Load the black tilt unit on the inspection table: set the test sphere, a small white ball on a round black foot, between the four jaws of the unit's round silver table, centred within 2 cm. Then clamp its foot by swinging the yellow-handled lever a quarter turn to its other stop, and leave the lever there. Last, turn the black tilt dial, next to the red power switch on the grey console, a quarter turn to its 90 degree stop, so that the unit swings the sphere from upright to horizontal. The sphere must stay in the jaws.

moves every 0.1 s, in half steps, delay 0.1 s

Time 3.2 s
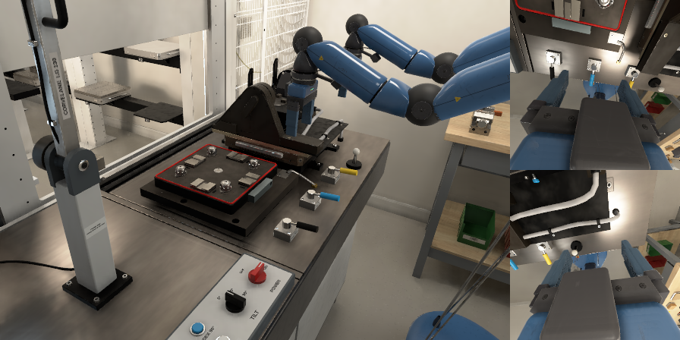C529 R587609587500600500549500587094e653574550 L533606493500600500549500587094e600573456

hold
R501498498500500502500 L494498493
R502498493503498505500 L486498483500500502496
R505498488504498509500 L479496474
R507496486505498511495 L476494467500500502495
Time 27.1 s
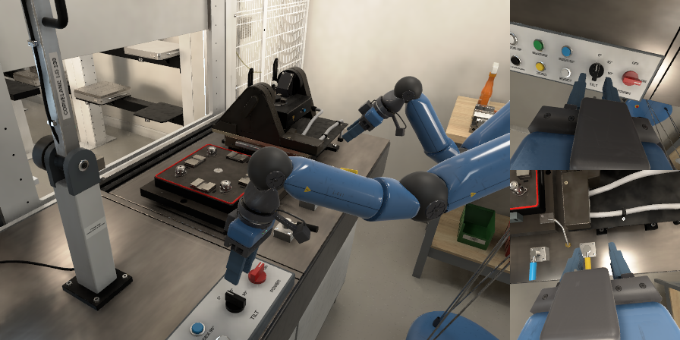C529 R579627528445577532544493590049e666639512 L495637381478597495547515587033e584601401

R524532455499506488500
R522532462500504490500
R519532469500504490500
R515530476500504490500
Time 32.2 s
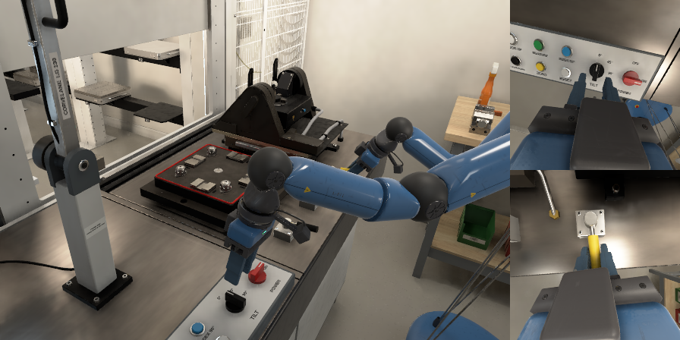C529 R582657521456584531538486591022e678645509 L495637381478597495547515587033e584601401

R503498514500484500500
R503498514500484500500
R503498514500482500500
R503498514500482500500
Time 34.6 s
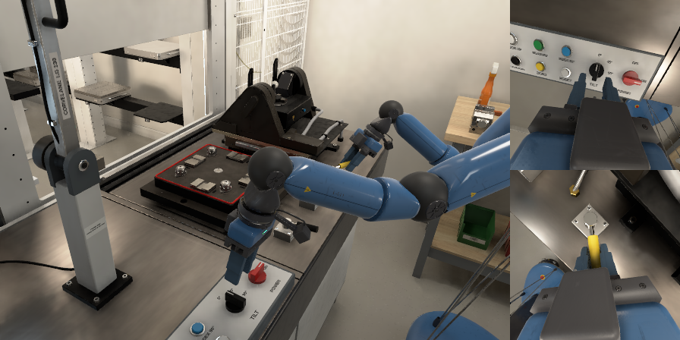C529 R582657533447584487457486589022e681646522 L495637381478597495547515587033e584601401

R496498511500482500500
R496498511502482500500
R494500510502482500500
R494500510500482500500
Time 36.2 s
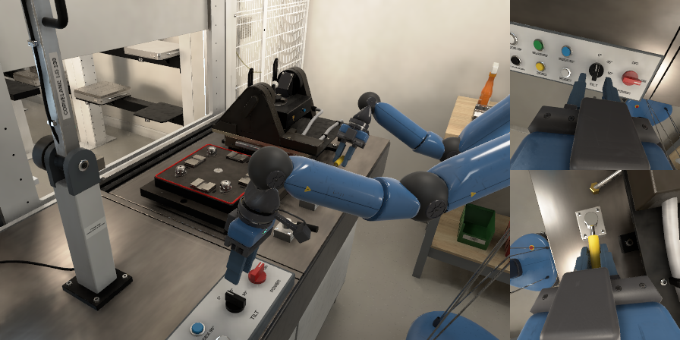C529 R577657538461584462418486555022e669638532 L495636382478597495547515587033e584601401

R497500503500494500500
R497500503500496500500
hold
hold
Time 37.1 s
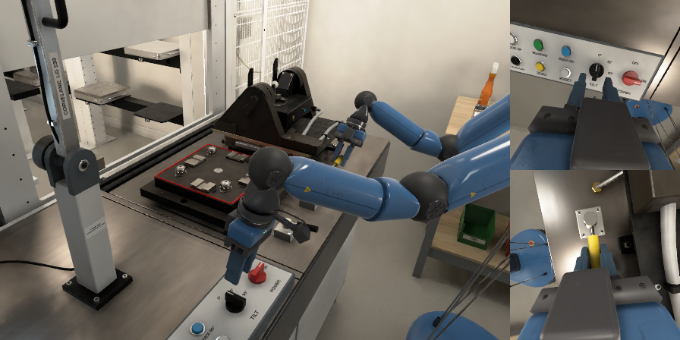C529 R576657539463584461415486550022e667637534 L495637381478597495547515587033e584601401

R499500504500496500500
R499500502500496500500
R499500502500496500500
R499500502500496500500
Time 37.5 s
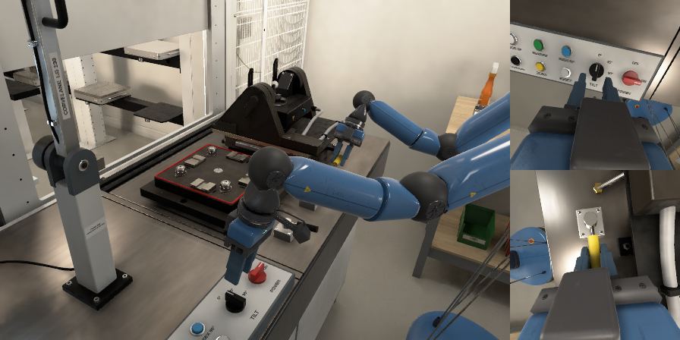C529 R576657539465584459413486547022e666636534 L495637381478597495547515587033e584601401

R499500502500496500500
R499500502500496500500
R497500503500496500500
R497500503500494500500
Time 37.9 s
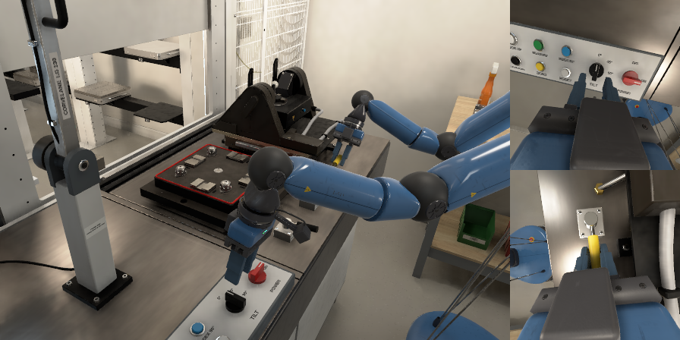C529 R576657539466584458411486545022e665635535 L496637381478597495547515587033e584601401

R500500502500500500500
R500500502500500500500
hold
hold
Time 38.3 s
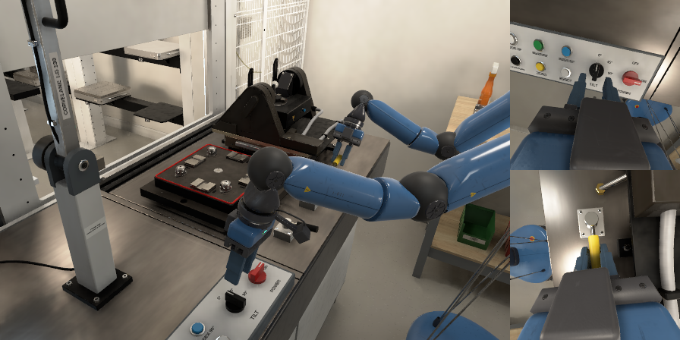C529 R576657539467584458411487544022e665635535 L495637381478597495547515587033e584601401

R499500502
hold
R500500500500500500500
hold
hold
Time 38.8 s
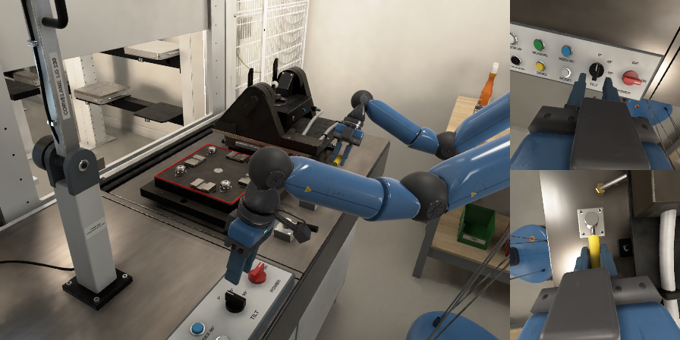C529 R576657539467584458411487544022e665635535 L495636381478597495547515587033e584601401

hold
hold
R500500502500500500517
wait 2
R500500500
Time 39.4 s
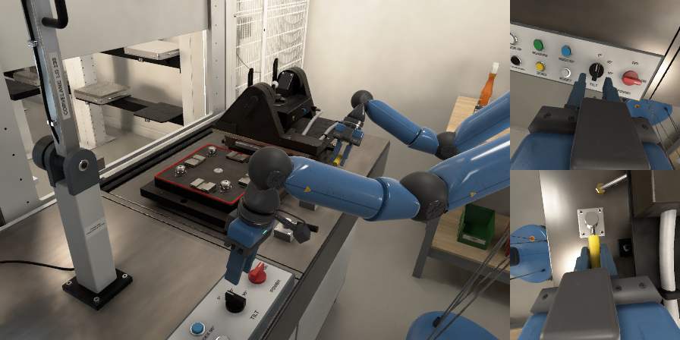C529 R576657539467584458411487544028e665635535 L495637381478597495547515587033e584601401

hold
hold
R502492501500498500500
R506480509
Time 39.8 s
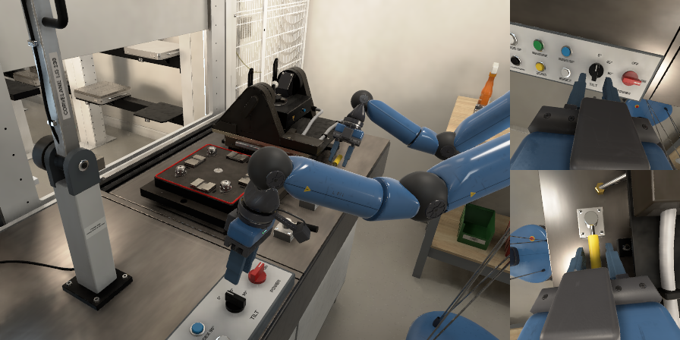C529 R576657539467584458411487543039e665635535 L495637382478597495547515587033e584601401

R510470514500498502500
R514466517
R519464518500502500500
R521464518500504500500
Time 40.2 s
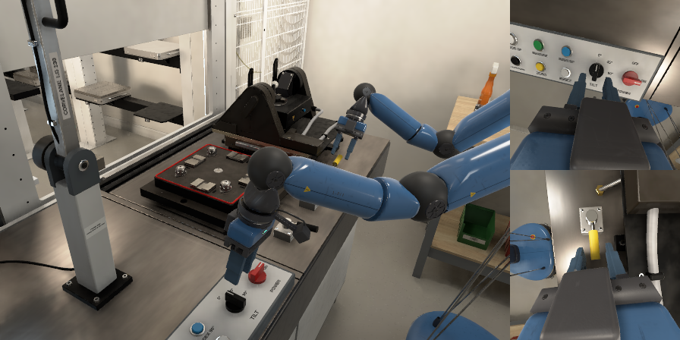C529 R578650542466584457411486543039e665634537 L495637382478597495547515587033e584601401

R521464518499508502500
R521464518497516503500
R525464517497524503500
R528464514497526505500
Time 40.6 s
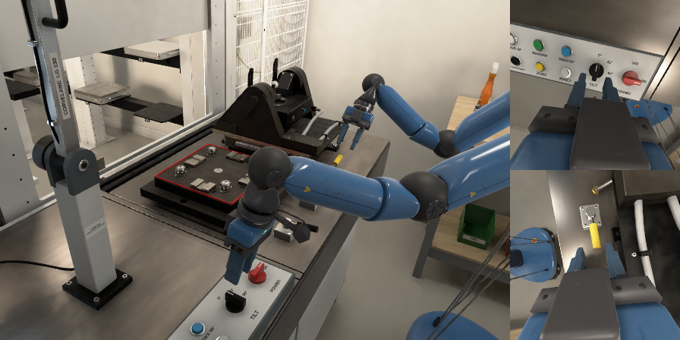C529 R583642546461583460415485551039e667634539 L495637382478597495547515587033e584601401

R532468513497524505508
R534468512499524504500
R535470510499524504520
R538474505497524505500
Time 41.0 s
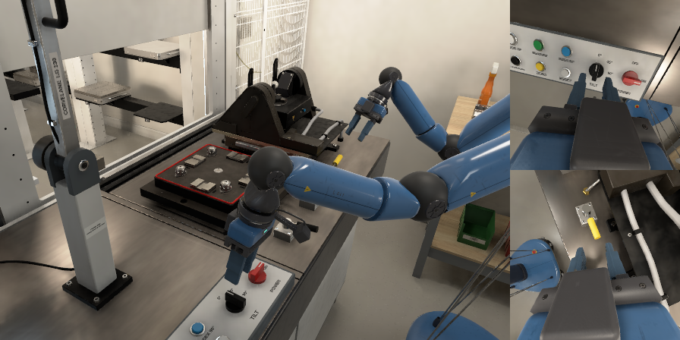C529 R590635549450581468428483567039e672638538 L495637382478597495547515587033e584601401

R539480501497524505527
R537484499497522505500
R534488498499518504512
R531492499499516504500
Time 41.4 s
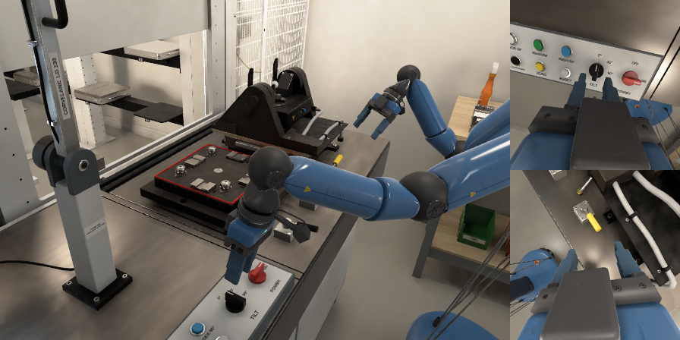C529 R598631550442578476442481579077e679643536 L495637382478597495547515587033e584601401

R526496498499516502512
R521498495499512502500
R515498494499508502500
R508498498
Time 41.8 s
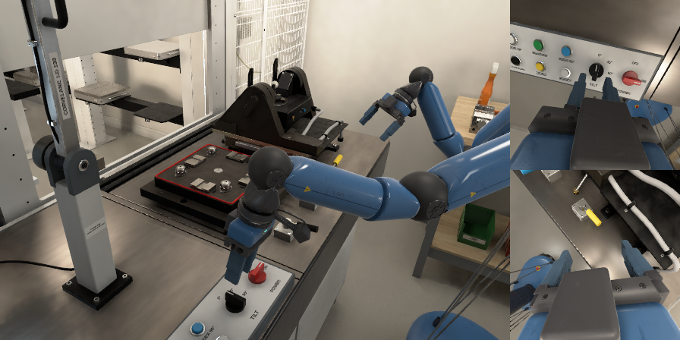C529 R604630549438576481451481585094e684646533 L495637382478597495547515587033e584601401

hold
hold
hold
R500500500
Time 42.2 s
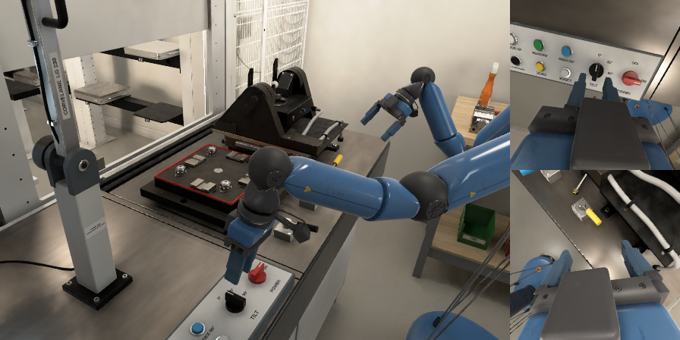C529 R604630549438576482452481586094e685646533 L495637382478597495547515587033e584601401

R500502500
hold
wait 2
L500502500
L500508500
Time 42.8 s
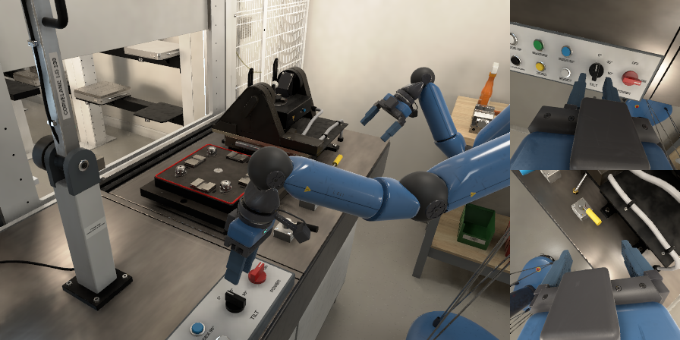C529 R604630549438576482452481585094e685646533 L495637382478597495547515587033e584601401

L500510500
L500510500
L500512498500500498500
L500512498
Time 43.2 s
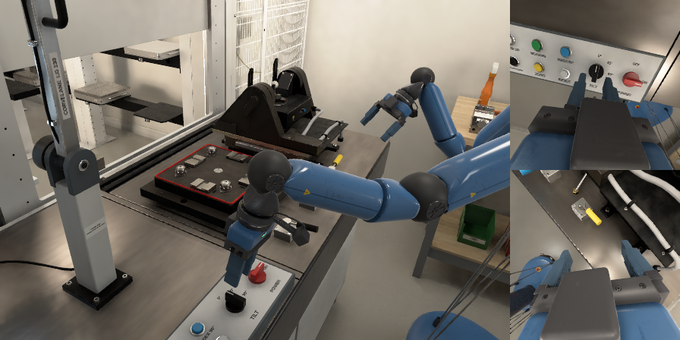C529 R604630549438576482452481585094e685646533 L495639382478597495547515587033e584601401

L498508500
L498508500
L500510498
L500510498502500500500
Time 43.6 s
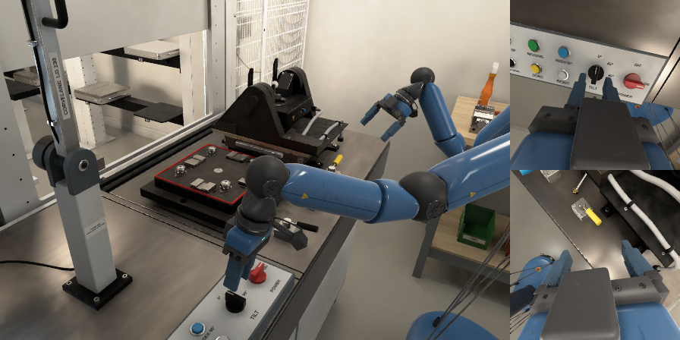C529 R604630549438576482452481585094e685646533 L495641381479598495548515587033e584601401

L500510500
R500500500 L500508500
L500508498500500498500
L500508498
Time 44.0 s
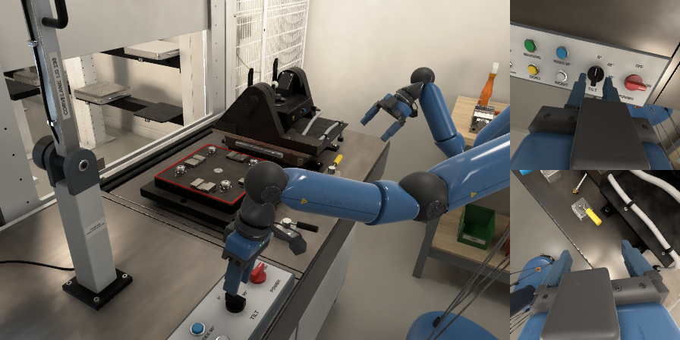C529 R604630549438576482452481585094e685646533 L495644381480598496548514587033e584601401

L500508500
L502510500
L500510500
L500510498
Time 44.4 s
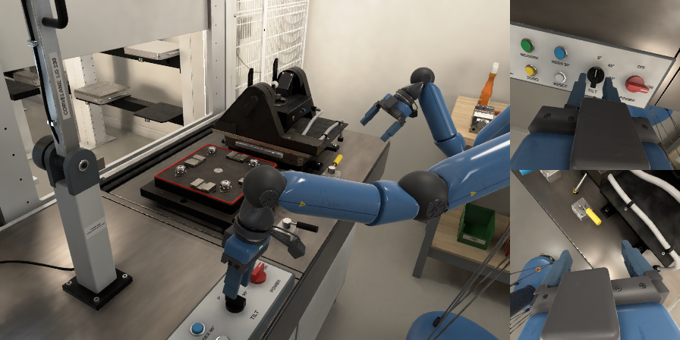C529 R604630549438576482452481585094e685646533 L495646381481598495548514587033e584600401

L500510500
L500512500
L500510500500500498500
L500510500
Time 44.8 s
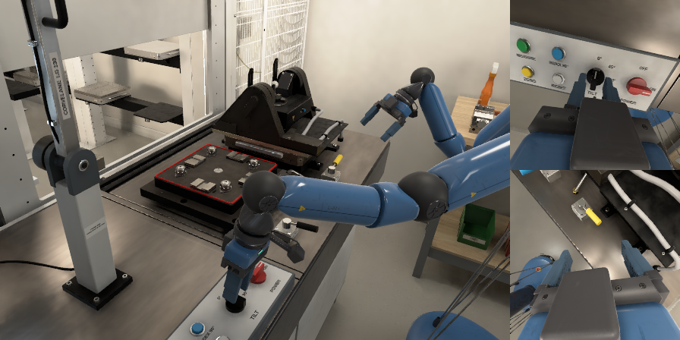C529 R604630549438576482452481585094e685646533 L494648381481598495548514587033e584601401

L500510500
L501510498
L501510498502500500500
L500512498
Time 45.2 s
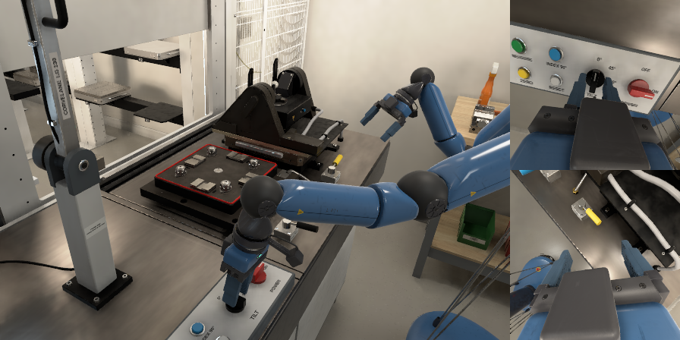C529 R604630549438576482452481585094e685646533 L494651381481598495548513587033e583600401

L499512496
L500510498500500498500
L500508500
hold
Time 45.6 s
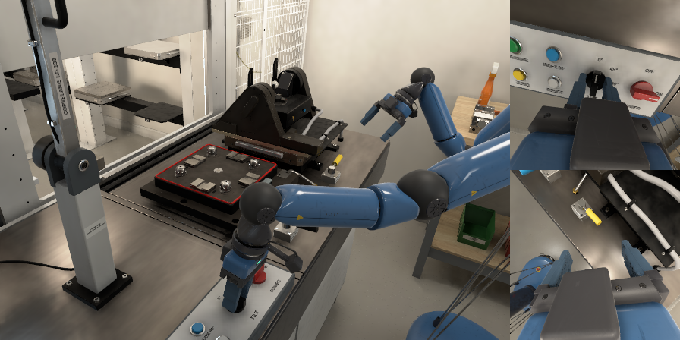C529 R604630549438576482452481585094e685646533 L494653380482598496548512587033e583599400

hold
hold
L500502500500500500495
L498500500
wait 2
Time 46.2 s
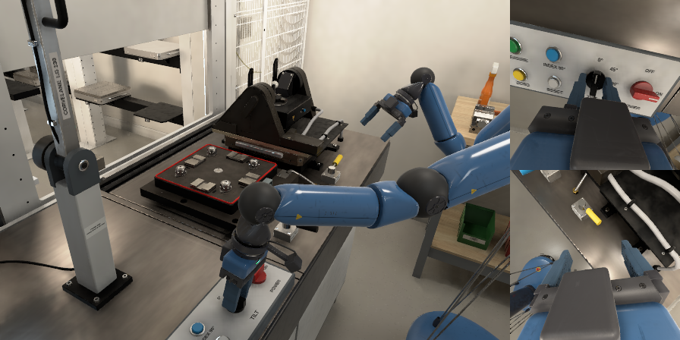C529 R604630549438576482452481585094e685646533 L494653380483598496548512587034e583598400

hold
L500500500500500500496
hold
L500498500500500500496
